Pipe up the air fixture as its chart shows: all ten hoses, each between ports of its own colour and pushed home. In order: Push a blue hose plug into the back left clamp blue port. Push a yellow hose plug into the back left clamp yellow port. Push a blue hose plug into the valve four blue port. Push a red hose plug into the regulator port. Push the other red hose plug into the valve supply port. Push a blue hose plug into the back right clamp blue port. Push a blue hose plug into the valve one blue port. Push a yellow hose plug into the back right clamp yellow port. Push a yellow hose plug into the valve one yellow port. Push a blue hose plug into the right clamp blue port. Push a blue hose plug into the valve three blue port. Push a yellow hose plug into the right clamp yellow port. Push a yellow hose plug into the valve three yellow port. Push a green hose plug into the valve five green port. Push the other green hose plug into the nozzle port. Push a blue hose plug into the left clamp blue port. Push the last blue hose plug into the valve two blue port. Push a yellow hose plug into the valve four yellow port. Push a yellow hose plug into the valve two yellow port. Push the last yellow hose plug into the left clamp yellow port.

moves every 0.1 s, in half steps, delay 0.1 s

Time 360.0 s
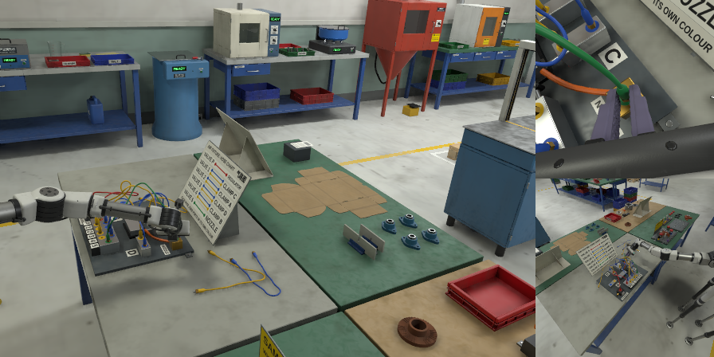C525 R426733615495570571600500507013e343672554

R500500500
R500504500
R500506500
hold
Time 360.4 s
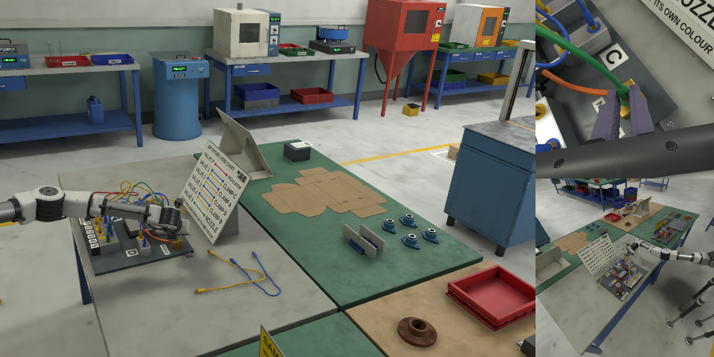C525 R426733615495570571600500507013e343673554

hold
hold
R500500500506500500500
R499500503511500500500e502496499
R499502503511500500500
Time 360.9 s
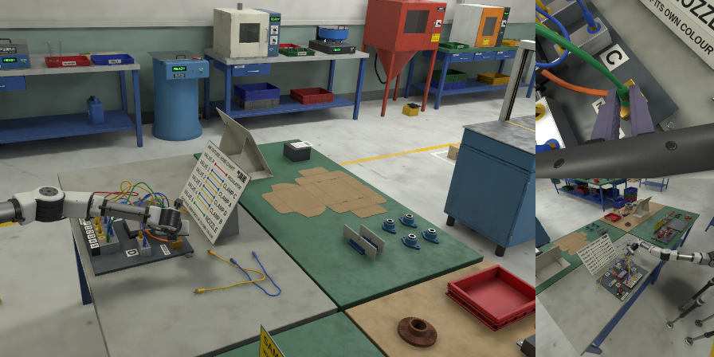C525 R425734616495568573600500507013e343673554

R498504501504500500500
hold
R500504500
R500504500
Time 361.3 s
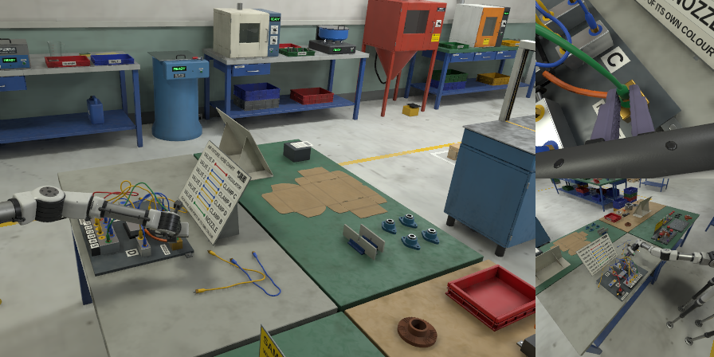C525 R425734616495566575600500507013e343673554

R499506498
hold
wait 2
R500506500
R499510498
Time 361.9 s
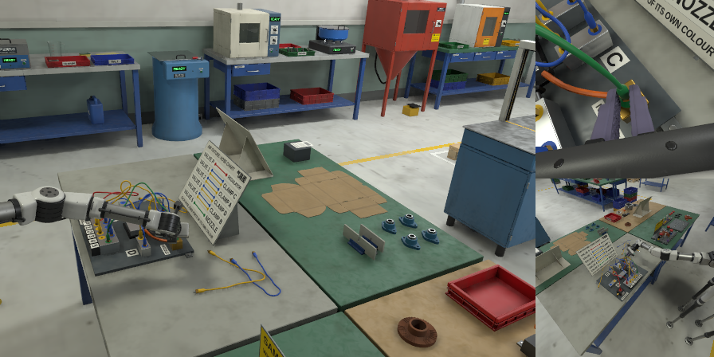C525 R425735616495566575600500507013e343673554

R499512498
R499514498
R499516498
R499518498
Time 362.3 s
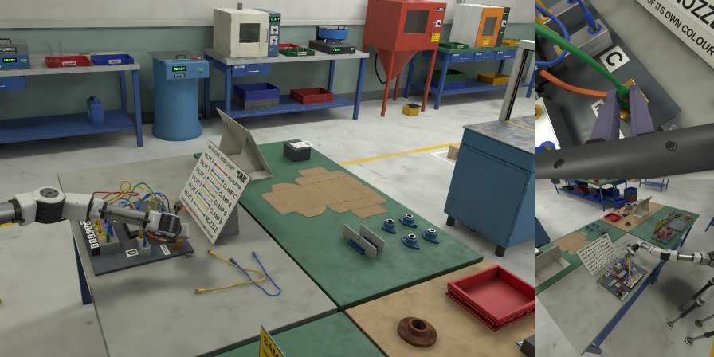C525 R425735616495565576600500507013e344674553

R499522498
R500524500
R499520498
R499520498
